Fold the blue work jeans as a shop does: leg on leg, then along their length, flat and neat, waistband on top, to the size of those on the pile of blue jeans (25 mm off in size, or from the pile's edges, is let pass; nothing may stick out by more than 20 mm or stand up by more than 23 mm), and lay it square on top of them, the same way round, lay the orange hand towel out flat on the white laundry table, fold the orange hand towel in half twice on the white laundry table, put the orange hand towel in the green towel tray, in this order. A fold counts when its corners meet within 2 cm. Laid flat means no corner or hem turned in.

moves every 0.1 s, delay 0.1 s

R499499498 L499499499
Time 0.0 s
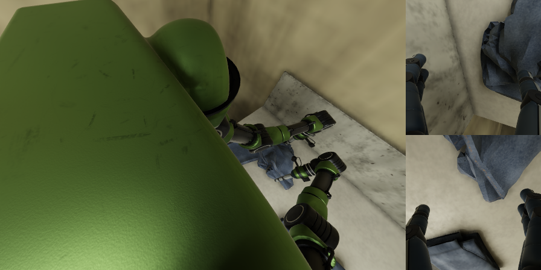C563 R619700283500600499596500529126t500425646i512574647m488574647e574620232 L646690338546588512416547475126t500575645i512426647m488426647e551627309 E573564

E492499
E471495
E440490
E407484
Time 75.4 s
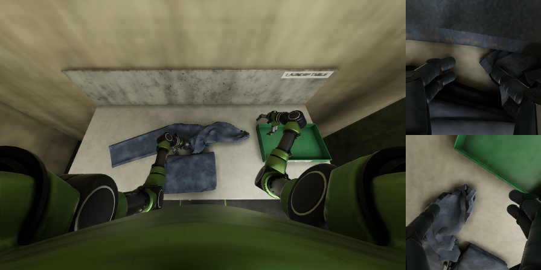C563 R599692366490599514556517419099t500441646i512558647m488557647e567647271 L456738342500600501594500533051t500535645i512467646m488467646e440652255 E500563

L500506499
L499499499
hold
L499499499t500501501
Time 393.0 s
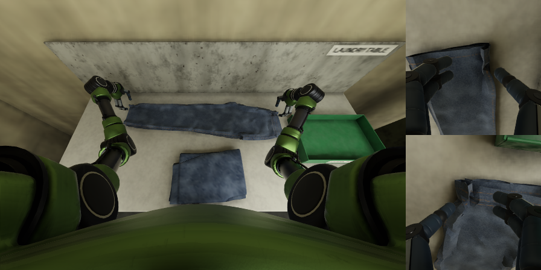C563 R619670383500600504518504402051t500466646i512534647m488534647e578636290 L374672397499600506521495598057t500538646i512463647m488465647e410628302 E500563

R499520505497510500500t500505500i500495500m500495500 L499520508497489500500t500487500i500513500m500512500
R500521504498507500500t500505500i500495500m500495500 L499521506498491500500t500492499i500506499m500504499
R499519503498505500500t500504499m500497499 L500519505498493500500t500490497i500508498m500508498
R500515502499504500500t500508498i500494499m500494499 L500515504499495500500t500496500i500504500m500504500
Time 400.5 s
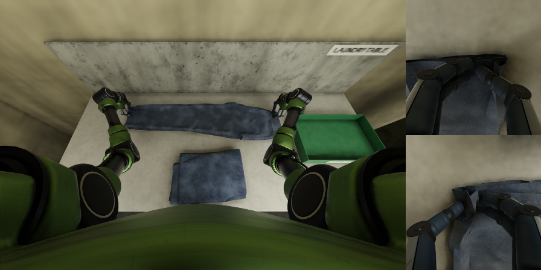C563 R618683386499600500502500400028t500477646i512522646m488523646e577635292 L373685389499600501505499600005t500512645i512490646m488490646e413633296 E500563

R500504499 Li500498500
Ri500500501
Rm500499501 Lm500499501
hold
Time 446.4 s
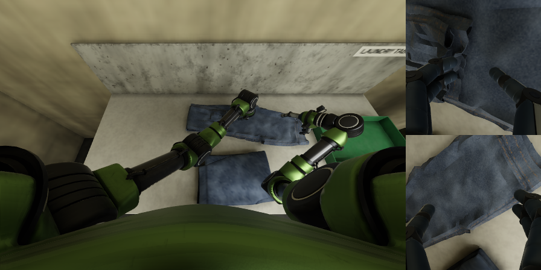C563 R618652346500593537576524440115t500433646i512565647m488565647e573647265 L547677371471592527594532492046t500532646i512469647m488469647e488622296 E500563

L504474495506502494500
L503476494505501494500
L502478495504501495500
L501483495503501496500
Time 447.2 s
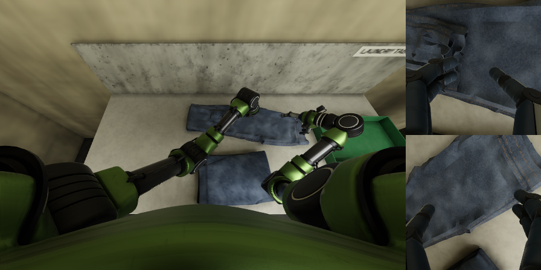C563 R618652346500593537576524440115t500433646i512565647m488565647e573647265 L550665369483592536597522491046t500532646i512469647m488469647e484628291 E500563

L499499499
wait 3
L498499499 B500499500
L497499499 B500498500
L495499499 B500497500
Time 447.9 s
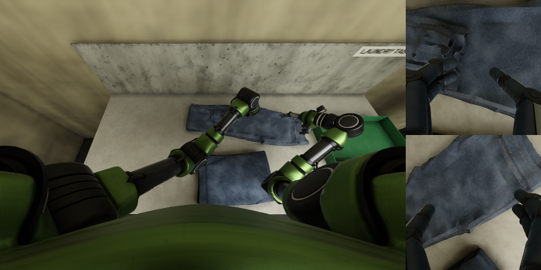C563 R618652346500593537576524440115t500433646i512565647m488565647e573647265 L550665369483592536597522491046t500532646i512469647m488469647e484628291 E500563

L494499499 B500496500
L493499499 B500495500
L492499499 B500494500
L491499499 B500494500
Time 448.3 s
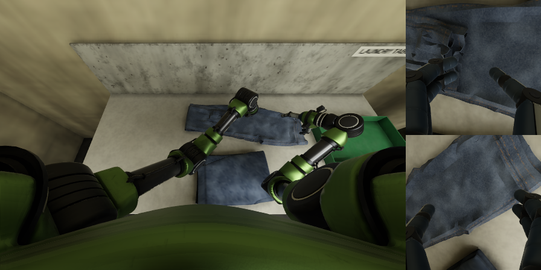C563 R618652346500593537576524440115t500433646i512565647m488565647e573647265 L549665369483592536597522491046t500532646i512469647m488469647e483629291 E500563

L489499499 B500493500
L488499499 B500492500
L486499499 B500490500
L486499499 B501490500
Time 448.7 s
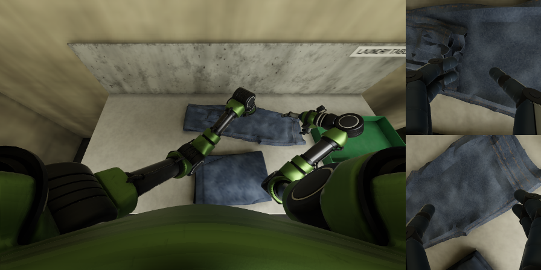C563 R618652346500593537576524440115t500433646i512565647m488565647e573647265 L546665369483592536597521491046t500532646i512469647m488469647e481630290 E500563

L485499499 B501489500
L484499499 B500488500
L482500499 B500487500
L482499498 B500487500
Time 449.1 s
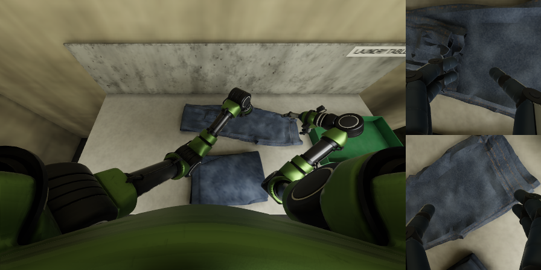C563 R618652346500593537576524440115t500433646i512565647m488565647e573647265 L541665369483592536597521491046t500532646i512469647m488469647e478632289 E500563

L481499499 B500487500
L480500499 B500486500
L479499499 B501485500
L478499499 B501484500
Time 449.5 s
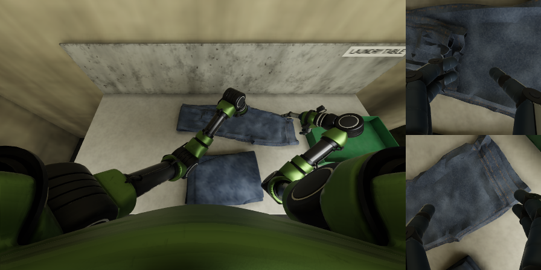C563 R618652346500593537576524440115t500433646i512565647m488565647e573647265 L535664369483592537597521491046t500532646i512469647m488469647e475635288 E500563

L478499499 B500484500
L477499499 B500484500
L476499498 B500484500
L475499498 B500483500
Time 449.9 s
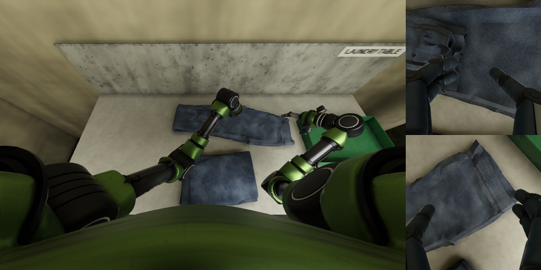C563 R618652346500593537576524440115t500433646i512565647m488565647e572647265 L528664369483592537597522491046t500532646i512469647m488469647e471637287 E500563

L476500499 B500483500
L476500499 B501482500
L476500499 B501482500
L475499499 B500482500
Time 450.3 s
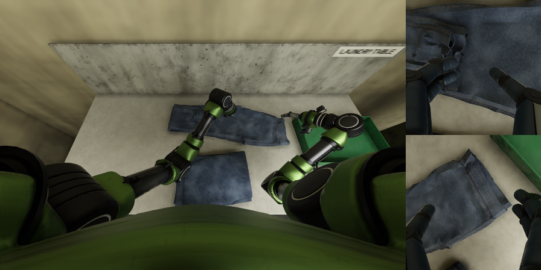C563 R618652346500593537576524440115t500433646i512565647m488565647e572647265 L520665369483592537597521491046t500532646i512469647m488469647e467639285 E500563

L475499499 B500483500
L474499498 B500482500
L475499499 B501482500
L475500499 B500482500
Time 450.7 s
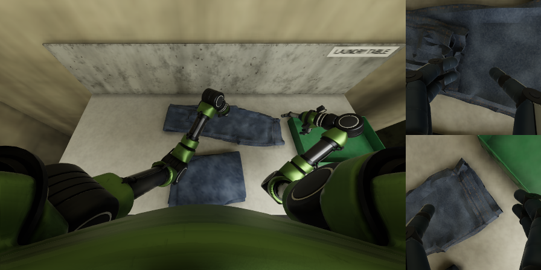C563 R618652346500593537576524440115t500433646i512565647m488565647e572647265 L513664369483592537597521491046t500532646i512469647m488469647e463641283 E500563

L476499499 B500483500
L475499499 B500483500
L476499498 B501483500
L476500498 B501483500
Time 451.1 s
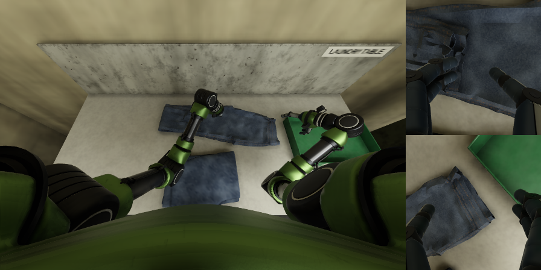C563 R618652346500593537576524440115t500433646i512565647m488565647e572647265 L505664369483592537597521491046t500532646i512469647m488469647e459643282 E500563

L477499499 B500484500
L477500499 B500484500
L477499498500499500500 B500484500
L479499498 B501485500
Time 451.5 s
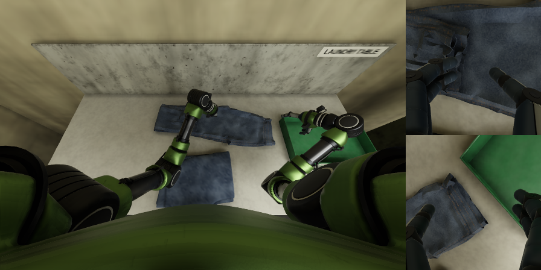C563 R618652346500593537576524440115t500433646i512565647m488565647e573647265 L498665369483592537597521491046t500532646i512469647m488469647e456644280 E500563

L480499499 B500486500
L480500499 B500486500
L480500499 B500487500
L482499498 B501488500
